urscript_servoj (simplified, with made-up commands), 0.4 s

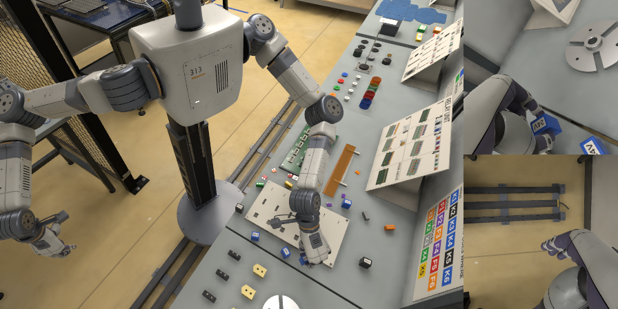R joints 107 134 -129 102 71 -76 -5, 62 -582 101, -66 24 -71, 67 -24 -71, 96, tips 15 -12 123, 21 106 124, 4 106 125, -13 107 122, -28 104 102. L joints 55 17 -83 75 28 -54 56, 611 -2 64, 0 0 -100, -96 29 0, 8, tips 15 -30 124, 16 -61 125, 7 -45 63, -10 -42 56, -22 -42 51. Torso joints 819. Base. Camera 672 -330 910, -51 37 -78, 61 79 -2
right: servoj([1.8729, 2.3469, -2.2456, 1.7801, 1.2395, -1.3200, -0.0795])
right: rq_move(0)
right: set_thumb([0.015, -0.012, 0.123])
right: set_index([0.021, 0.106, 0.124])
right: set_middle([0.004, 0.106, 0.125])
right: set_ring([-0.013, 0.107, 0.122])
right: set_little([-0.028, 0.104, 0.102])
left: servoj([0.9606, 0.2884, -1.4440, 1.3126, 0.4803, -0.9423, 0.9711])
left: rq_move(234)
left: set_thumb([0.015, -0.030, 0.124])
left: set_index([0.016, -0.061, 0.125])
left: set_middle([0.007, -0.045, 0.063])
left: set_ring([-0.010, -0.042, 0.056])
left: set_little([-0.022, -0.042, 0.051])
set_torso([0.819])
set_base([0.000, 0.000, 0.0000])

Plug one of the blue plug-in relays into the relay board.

right: servoj([1.8714, 2.3489, -2.2443, 1.7830, 1.2386, -1.3199, -0.0788])
left: servoj([0.9638, 0.3596, -1.4237, 1.4461, 0.4699, -1.0263, 1.0158])
left: rq_move(255)
left: set_thumb([0.016, -0.043, 0.120])
left: set_index([0.018, -0.049, 0.121])
left: set_ring([-0.010, -0.044, 0.055])
left: set_little([-0.021, -0.041, 0.052])
